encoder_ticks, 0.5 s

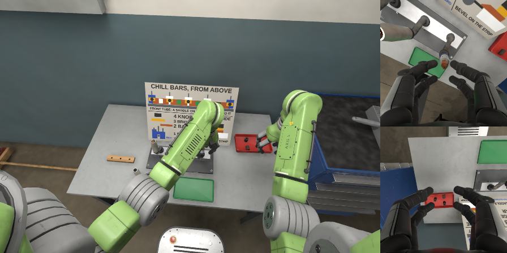R joints 12 -23 82 54 119 149 16, 463 -281 1041, 0 0 -100, -1 100 0, 39, tips 18 -27 146, 18 28 146, -18 28 147, -18 -27 146. L joints -30 -10 70 43 133 130 -77, 460 -26 981, -1 0 -100, 49 -87 0, 23, tips 18 20 147, 18 -20 146, -18 -20 146, -18 20 146. Torso joints 830. Base. Head 5 55. Camera 105 5 1666, 57 5 -82, 9 -100 0
2188,1783,2986,2664,3399,3747,2231,39,18,-27,146,18,28,146,-18,28,147,-18,-27,146,1703,1933,2849,2536,3564,3526,1166,23,18,20,147,18,-20,146,-18,-20,146,-18,20,146,830,0,0,2048,2104,2673

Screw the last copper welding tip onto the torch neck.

2188,1783,2986,2664,3399,3747,2231,39,18,-26,146,18,28,146,-18,28,147,-18,-28,146,1698,1966,2796,2569,3549,3547,1414,24,18,20,147,18,-19,146,-18,-20,146,-18,20,146,830,0,0,2048,2105,2673
